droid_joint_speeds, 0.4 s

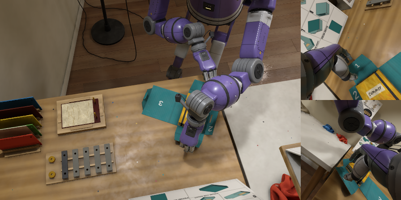R joints 35 11 -56 134 -6 -69 19, 356 122 889, 32 29 -90, 67 61 43, 50, tips 15 14 125, 21 80 126, 4 80 126, -13 80 122. L joints 86 13 -38 67 28 -98 22, 624 131 889, -35 12 -93, -94 1 35, 53, tips 15 -14 125, 21 -84 126, 3 -80 125, -12 -81 122. Torso joints 408. Base. Camera 1033 138 1902, -43 -18 -88, -40 92 0

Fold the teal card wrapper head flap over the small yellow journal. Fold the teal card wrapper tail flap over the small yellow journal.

[-0.39, 0.22, 0.01, 0.13, -0.45, 0.23, 0.19, 0.45, 0.000, 0.000, 0.000, 0.000, 0.000, 0.000, 0.000, 0.000, 0.000, 0.000, 0.000, 0.000, 0.09, 0.02, 0.13, -0.46, 0.31, 0.17, -0.55, 0.12, 0.000, 0.026, 0.000, -0.001, -0.006, 0.002, 0.001, -0.026, 0.000, 0.000, -0.028, 0.000, 0.000, 0.000, 0.000, 0.000]
